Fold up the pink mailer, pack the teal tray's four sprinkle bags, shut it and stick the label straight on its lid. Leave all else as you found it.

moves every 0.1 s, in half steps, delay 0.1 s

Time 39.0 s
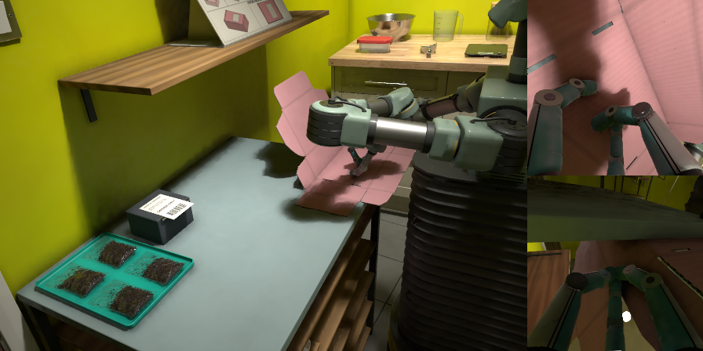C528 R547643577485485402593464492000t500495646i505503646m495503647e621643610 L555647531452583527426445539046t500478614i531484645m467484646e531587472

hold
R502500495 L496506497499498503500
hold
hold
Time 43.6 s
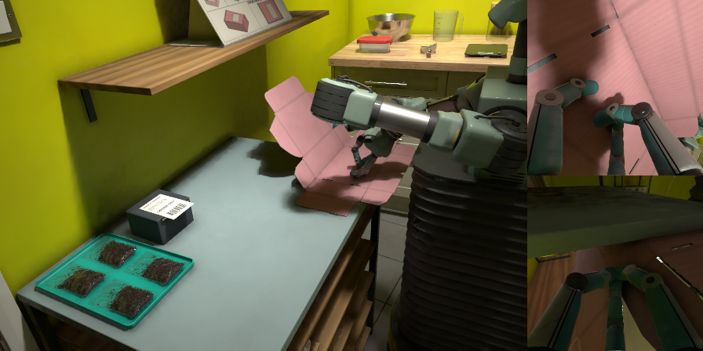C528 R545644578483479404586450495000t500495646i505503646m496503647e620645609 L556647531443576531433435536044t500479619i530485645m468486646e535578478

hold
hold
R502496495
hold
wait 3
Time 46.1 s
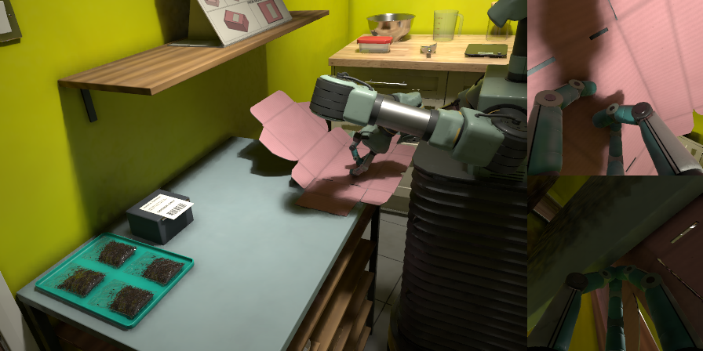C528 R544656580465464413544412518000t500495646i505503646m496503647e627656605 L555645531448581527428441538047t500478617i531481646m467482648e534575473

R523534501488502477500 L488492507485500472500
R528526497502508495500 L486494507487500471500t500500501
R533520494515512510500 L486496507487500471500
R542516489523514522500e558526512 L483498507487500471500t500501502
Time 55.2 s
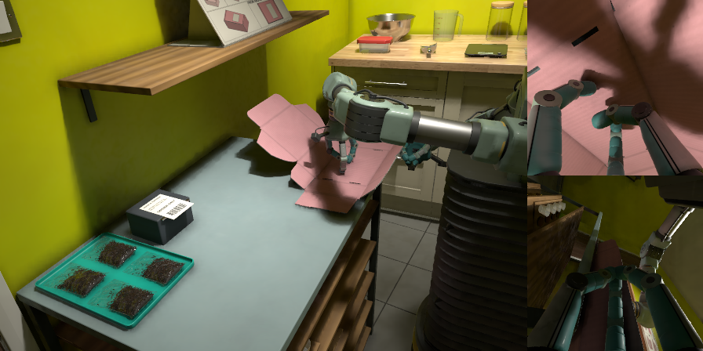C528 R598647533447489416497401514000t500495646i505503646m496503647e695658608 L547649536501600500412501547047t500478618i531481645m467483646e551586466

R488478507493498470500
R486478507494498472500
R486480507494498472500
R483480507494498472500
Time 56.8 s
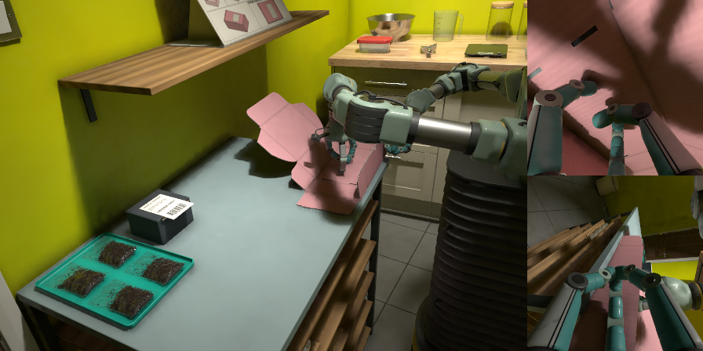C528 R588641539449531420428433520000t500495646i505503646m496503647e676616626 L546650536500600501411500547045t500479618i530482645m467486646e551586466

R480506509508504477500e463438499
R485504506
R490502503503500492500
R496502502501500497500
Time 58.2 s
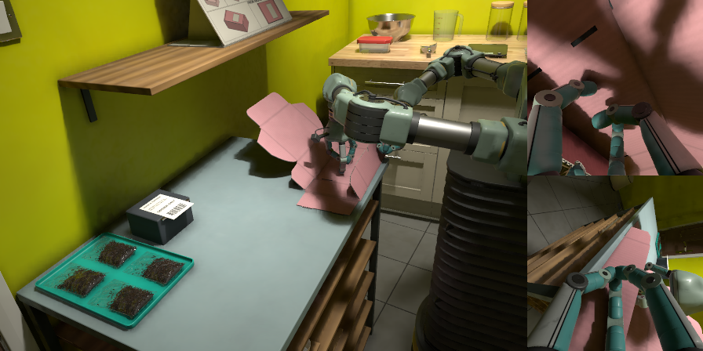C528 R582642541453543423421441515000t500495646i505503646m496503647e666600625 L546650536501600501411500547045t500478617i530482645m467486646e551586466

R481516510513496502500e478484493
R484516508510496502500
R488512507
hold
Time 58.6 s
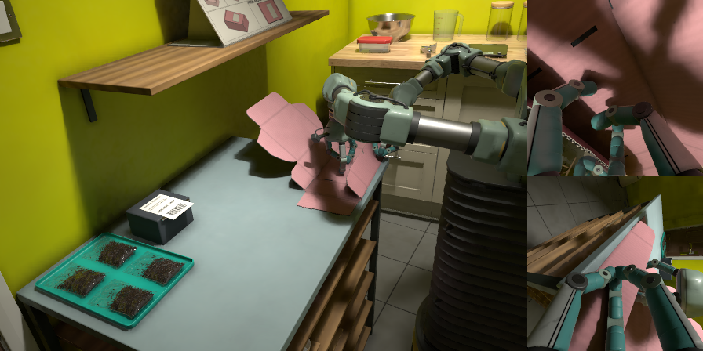C528 R579644542454548426421439509000t500495646i506503646m496503647e663597624 L546650536500600501411500547046t500478617i530482645m467486646e551586466

hold
R492506502
hold
R492504502502498499500
R483498511509496500500e483480493
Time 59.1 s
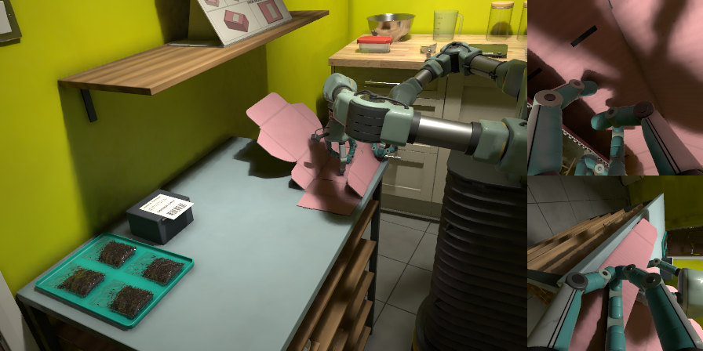C528 R579645543454549426421439509000t500495646i506503646m496503647e662597624 L546650536500600501411500546045t500478617i530483645m467487646e551586466

R472492524516494501500
R464490526521492500500e467454484
R463496524522492500500
R462500518522492500500
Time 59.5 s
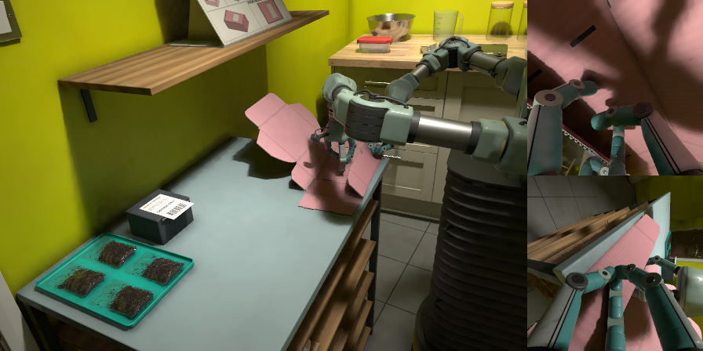C528 R576643546456556429421439500000t500494646i506502646m497503647e658588621 L546650537500600501411500546044t500478617i530483645m467489645e551586466

R465504516521492500500
R473506510
R485506506509498500500
hold
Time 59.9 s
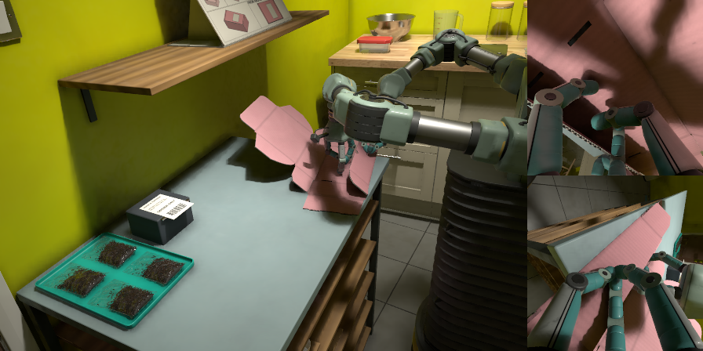C528 R572643548459562434421439492000t500494646i506502646m497503647e654585619 L546650536500600501411500546042t500478617i530485645m470490645e551586466

hold
R492504502
hold
hold
hold
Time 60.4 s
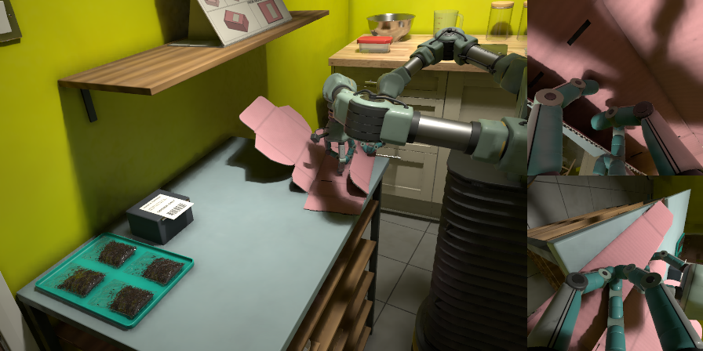C528 R571643548459564435421439491000t500494646i506502646m497503647e654583619 L546650536500600500412500547042t500478617i530485645m470490645e551586466

hold
hold
hold
hold
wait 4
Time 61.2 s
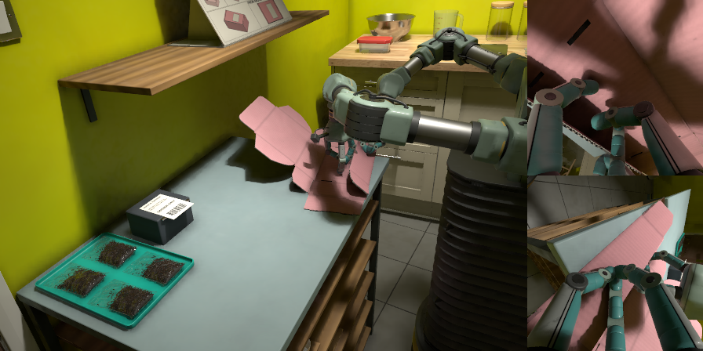C528 R571643548459564435421439491000t500494646i506502646m497503647e654583619 L546650536500600500412500547042t500478617i530485645m470489645e551586466

hold
hold
hold
hold
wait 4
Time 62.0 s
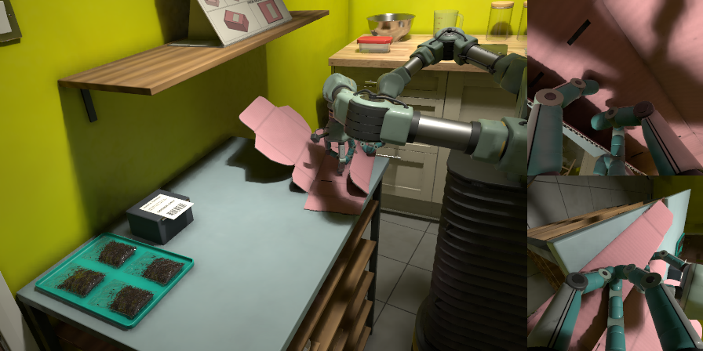C528 R571643548459564435421439491000t500494646i506502646m497503647e654583619 L546650536500600500412500547042t500478617i530485645m470489645e551586466

hold
hold
hold
hold
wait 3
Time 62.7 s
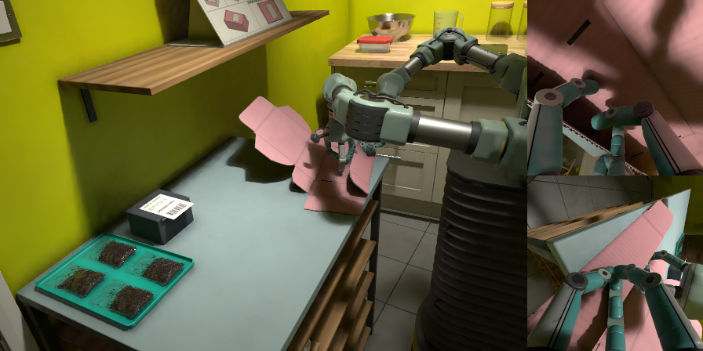C528 R571643548459564435421439491000t500494646i506502646m497503647e654583619 L546650536500600500412500547042t500478617i530485645m470489645e551586466

hold
hold
hold
hold
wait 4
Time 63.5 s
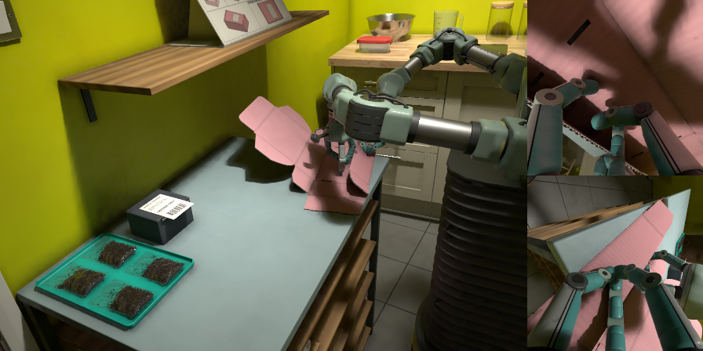C528 R571643548459564435421439491000t500494646i506502646m497503647e654583619 L546650536500600500412500547042t500478617i530485645m470488645e551586466

hold
hold
hold
hold
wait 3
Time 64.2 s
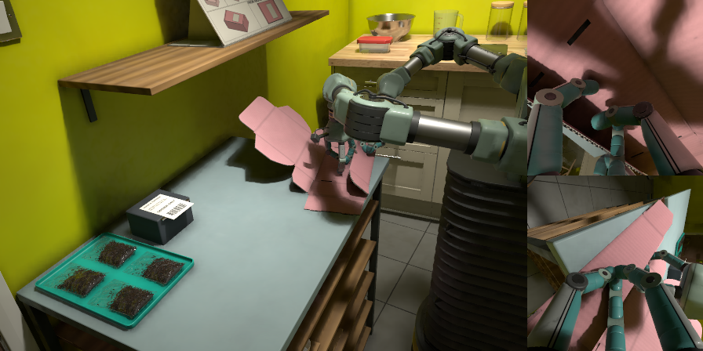C528 R571643548459564435421439491000t500494646i506502646m497503647e654583619 L546650536500600500412500547042t500478617i530486645m470488645e551586466

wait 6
Lt500501503
hold
hold
hold
hold
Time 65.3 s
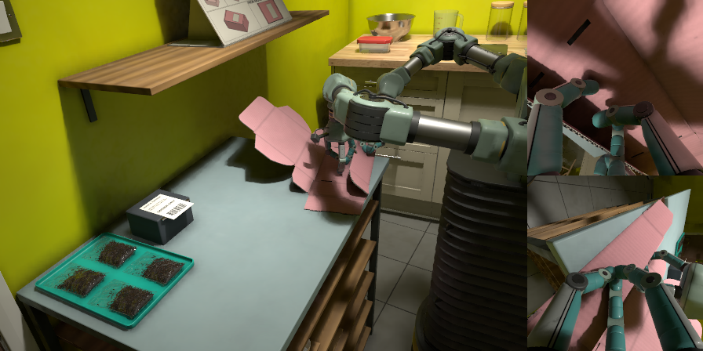C528 R571643548459564435421439491000t500494646i506502646m497503647e654583619 L546650536500600500412500547042t500479619i530486645m470488645e551586466

hold
hold
hold
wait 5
R505496509500496504500
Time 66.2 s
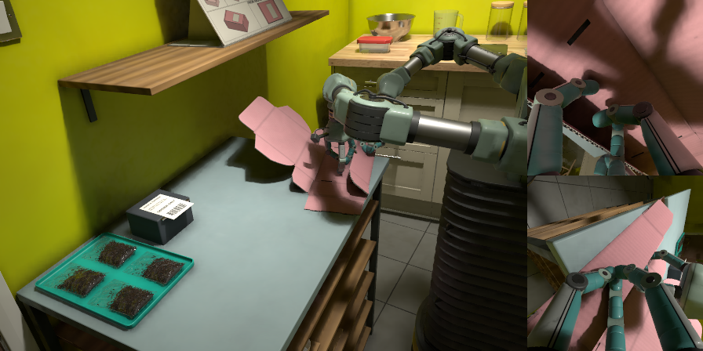C528 R571643548459564435421439491000t500494646i506502646m497503647e654583619 L546650536500600500412500547042t500479620i530486645m470488645e551586466

R517486516498492510500
R531478515498488517500
R544478506499486523500
R555482498500484525500
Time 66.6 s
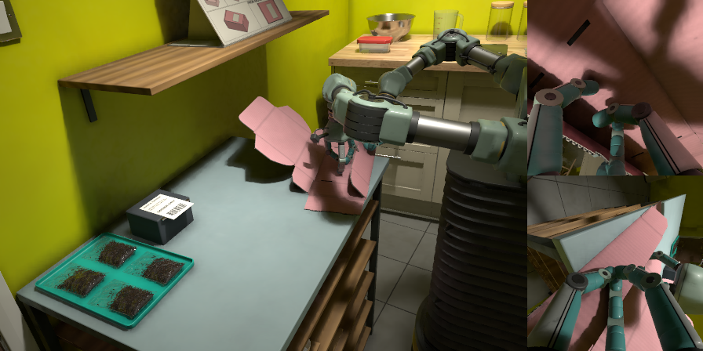C528 R574641550458561433425435488000t500495646i506502646m496503647e658585621 L546650536500600500412500547042t500479620i530485645m470487645e551586466

R563492496500484525500
R565506495498484526500
R561518495499484528500
R555532493498486526500
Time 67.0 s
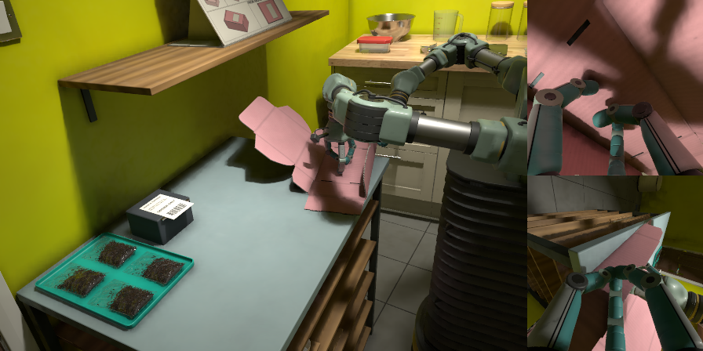C528 R586640550455553428439423481000t500495646i506503646m496503647e673593626 L546650536500600500412500547042t500479620i530485645m470487645e551586466

R546538494500488522500
R531528495500494513500
R514514497
hold
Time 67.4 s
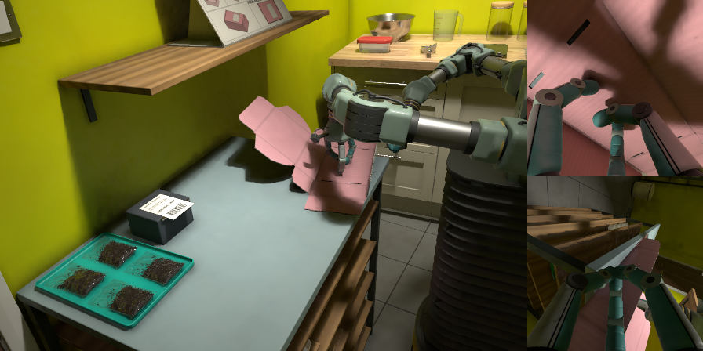C528 R593646549453547425451416478000t500495646i506503646m496503647e680600627 L546650536500600500412500547042t500479620i530485645m470488645e551586466

hold
R501498497
R501498497498500501500 L507514496
R508502498497498506500 L507508496
R517508502492498515500 L507500496
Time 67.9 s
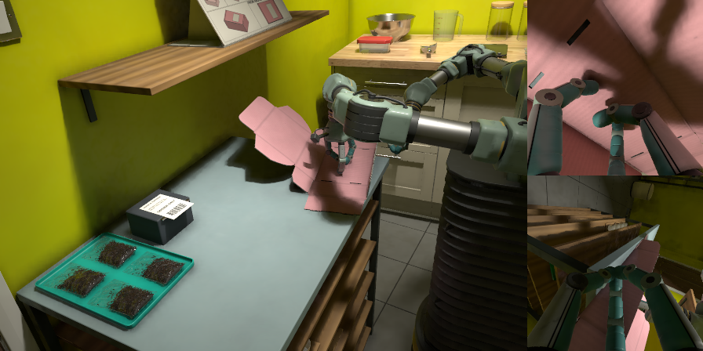C528 R593646549453546425451415479000t500495646i506503646m496503647e680601627 L546650536500600500412500547042t500479620i530485645m470488645e551586466

R530516505489498526500 L510492497
R538520507486500533500 L512486498t500499498i501498501
R539524509484500538500 L514486497t500500499
R537528510483500541500 L515490494
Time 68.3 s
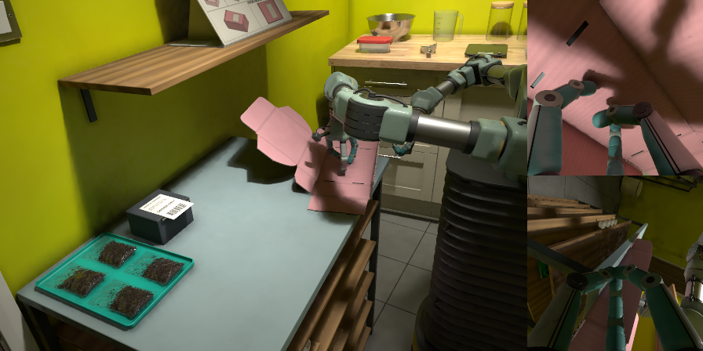C528 R598649550448533421465407485000t500495646i506503646m496503647e688611627 L547649536500600499412500547047t500479619i531482646m467481648e552585466

R528530510483498541500 L519494492
R520534512481500537500 L523496492t500499497
R511534512475500522500 L528498492t500499496
R507536512468498503500 L529498491
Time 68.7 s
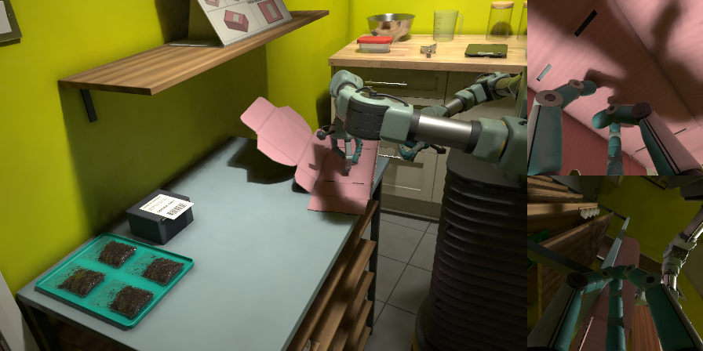C528 R603654552443511419488401495000t500495646i506503646m496503647e700627623 L551648535500600499412500547048t500479617i531482646m466480648e552584465

R499540512463496490500 L531498490
R497544511460494485500 L528498490
R492544511462494484500 L527498488t500500501
R490538512462496484500 L527498488
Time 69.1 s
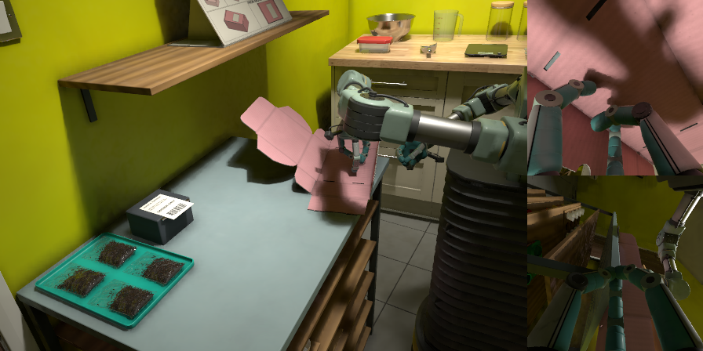C528 R602662555445492417482404521000t500495646i506503646m496503647e698639619 L557648534500600500412500547048t500478615i531482646m466480648e551584464

R485526510470496491500 L527498488t500500501
R476514510481496499500 L527500488t500500501
R458504515497496515500 L527500488t500501502
R440500523510498528500 L527498488t500501502
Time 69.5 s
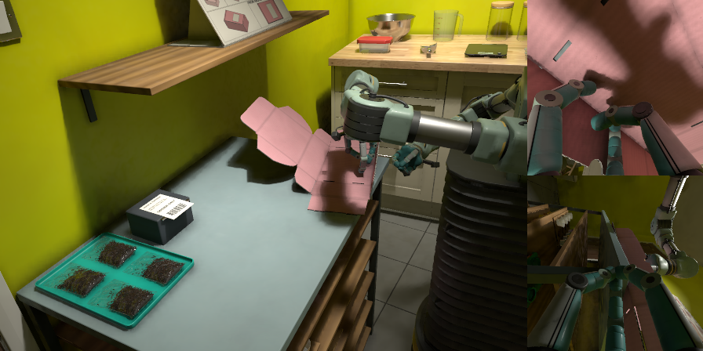C528 R599665558447483417478408533000t500495646i506503646m496503647e695645616 L561648532500600500412500547048t500478616i531482646m466480648e551584463

R426498530519500535500 L527498488t500501503
R418496534521502536500 L529496487
R418494537519500535500 L528498485t500500501
R419492539516500530500 L528498485t500499498
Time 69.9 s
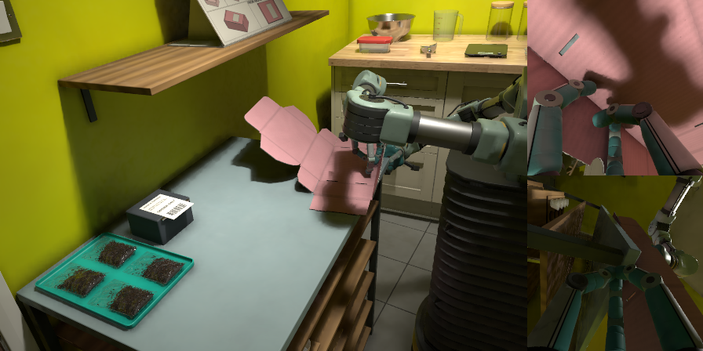C528 R586666564451480415498403523000t500495646i506503646m496503647e682649614 L566648530500600500412500547048t500479619i531482646m466480648e551584462

R416492538510500519500 L527498483t500499497
R417494535 L527498483
R426494528 L526498484
R445494520 L526498484
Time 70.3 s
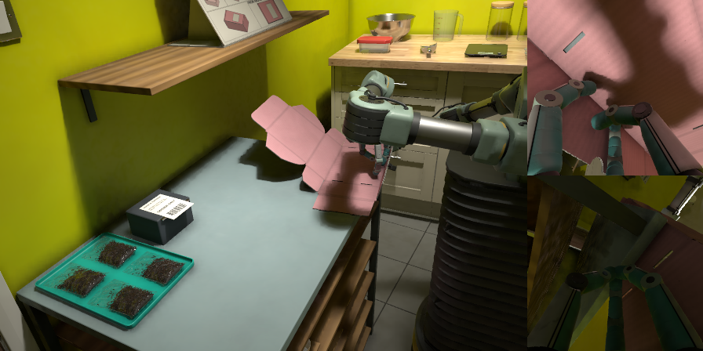C528 R569665571454480413509402518000t500495646i506503646m496503647e661650608 L571648528500600500412500547048t500478616i531482646m466480648e550584461

R467494511 L522496486t500500501
L519496488t500501502
L511496492t500501502
Lt500501502
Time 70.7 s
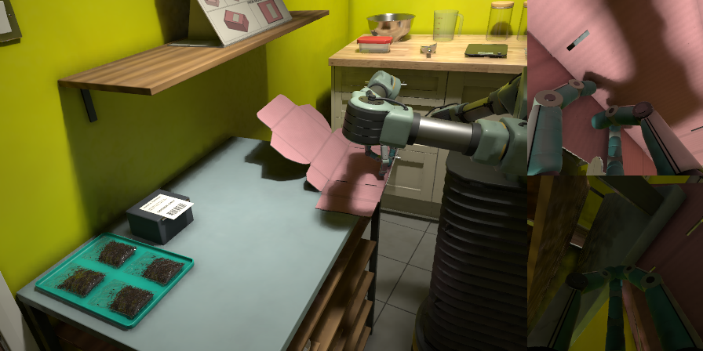C528 R565664573454480414509402518000t500495646i506503646m496503647e655649606 L574648526500600500412500547048t500479618i531482646m466480648e550584460

Lt500500501
Lt500499498
Lt500499497
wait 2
R503496496 Lt500500501
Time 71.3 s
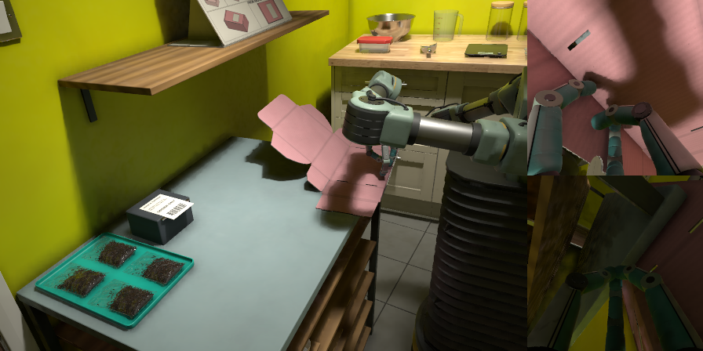C528 R565664573454480414509402518000t500495646i506503646m496503647e655649606 L574648526500600499412500547048t500478616i531482646m466480648e550584460

hold
Lt500501502
Lt500501502
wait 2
Lt500499497
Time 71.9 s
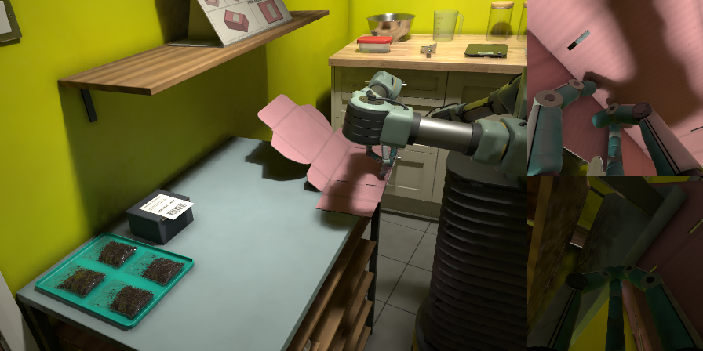C528 R565664573454480414509402518000t500495646i506503646m496503647e656649606 L574648526500600499412500547048t500479619i531482646m466480648e550584460

L495496496500496500500
L483494493500490500500
L465490489500478500500t500500499
L451484488500468500500
L446482483500462500500t500500501
